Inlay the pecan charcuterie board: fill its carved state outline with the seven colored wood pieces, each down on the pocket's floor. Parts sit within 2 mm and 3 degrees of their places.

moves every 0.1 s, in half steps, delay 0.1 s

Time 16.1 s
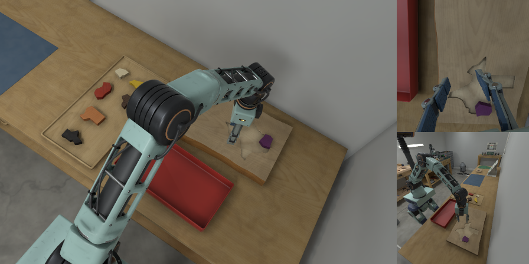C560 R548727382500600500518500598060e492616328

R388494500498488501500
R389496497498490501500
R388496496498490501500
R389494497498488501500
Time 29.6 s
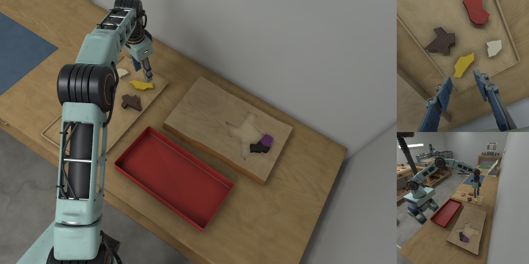C560 R471728440511599507433502574051e457635350

R421520548503502498500
R437522539
R457524526
R475522516503500500500
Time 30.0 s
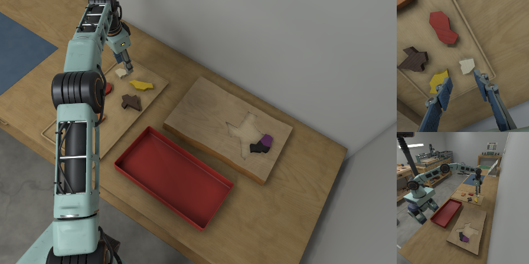C560 R456732449513599508434503575051e451650356

R487512509
hold
hold
hold
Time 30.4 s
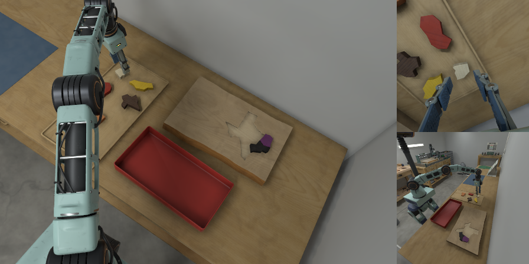C560 R455734450513599509434502575051e450652356

R500500500
R500504500
R500518500
R500534497
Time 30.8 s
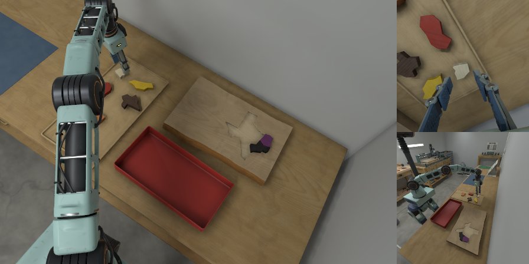C560 R455735450512599509434501575051e450652356

R500538497
R500528500
R500516500
hold
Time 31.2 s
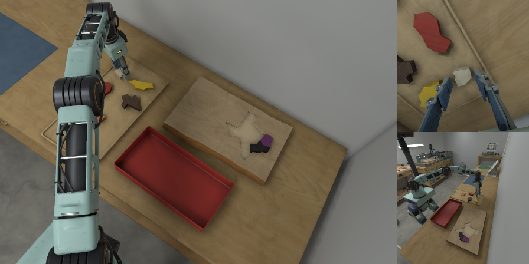C560 R455742449512599509434502575051e450654357

hold
R500498500502500499460
R500500500502500499460
R500500500500500500460
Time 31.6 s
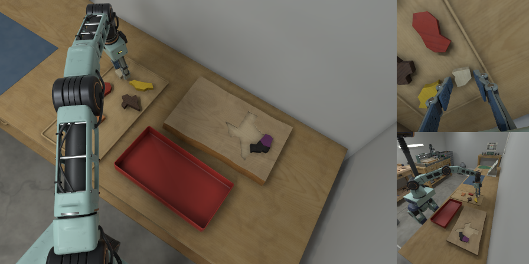C560 R455742449513599510434501575041e449653356

R500500500500500500460
R500500500
hold
hold
